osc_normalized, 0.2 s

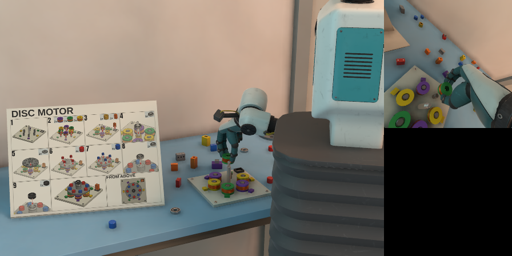R 305 -340 80, 1 0 -100, 62 -78 1, 30, tips 15 25 124, 24 69 125, 6 70 125, -10 43 56, -22 42 51. Base. Camera 81 1289 781, 19 -92 -35, -98 -20 -1

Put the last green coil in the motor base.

[-0.032, 0.062, -0.042, 0.002, 0.003, -0.074, 0.68, 0.000, 0.000, 0.000, 0.000, 0.000, 0.000, 0.000, 0.000, 0.000, 0.000, 0.000, 0.000, 0.000, 0.000, 0.000, 0.000, 0.000, 0.000]
